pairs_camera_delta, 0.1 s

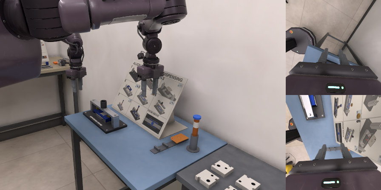R 28 -11 1011, -4 93 37, 82 -18 55, 47. L -371 -34 1314, -3 93 36, 50 -29 82, 35. Base. Camera 565, 4 -93 -36

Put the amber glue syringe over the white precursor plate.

R: position x=+55 y=+3 z=-26 rotation rx=-0.7 ry=+5.3 rz=+1.5 | L: position x=+0 y=+0 z=+0 | base forward=+0 left=+0 turn_left=+0.0
